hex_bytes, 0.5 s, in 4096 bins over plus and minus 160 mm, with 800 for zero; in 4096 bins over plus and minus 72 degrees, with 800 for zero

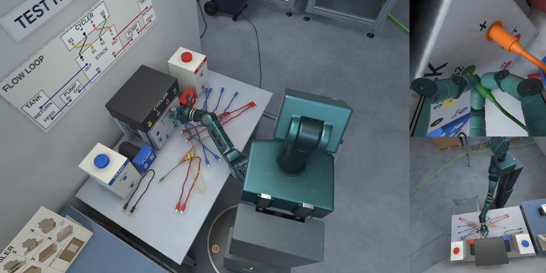R -230 1078 749, -62 72 31, 62 70 -35, 7, tips 0 -11 150, 12 7 150, -10 6 151. Base. Camera 2055, -6 86 50, 100 6 0

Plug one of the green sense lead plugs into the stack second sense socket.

8037E7811800800800EB5800800800800800800800800800800800800
